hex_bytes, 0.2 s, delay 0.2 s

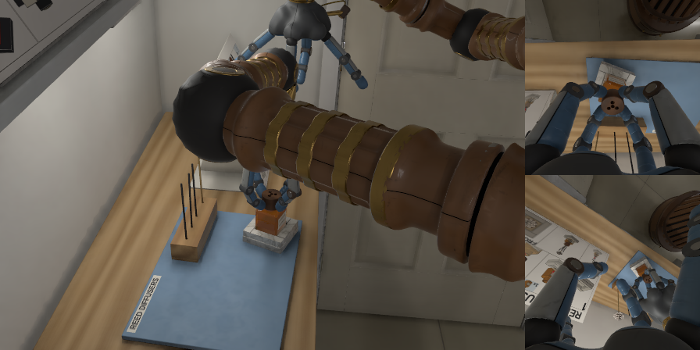R 88 491 1179, 0 100 0, -33 0 -94, 30, tips 0 -25 179, 146 0 158, 0 24 178, -146 0 158. L 34 671 982, 0 100 0, 62 0 -78, 37, tips 0 29 179, 28 1 179, 0 -28 178, -28 0 179. Camera 787, 1 53 85, 100 -2 0

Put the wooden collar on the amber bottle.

800800800800800800D898008008008008008008008008008008008008088038077FE8019F4E3B800800800800800800800800800800800800
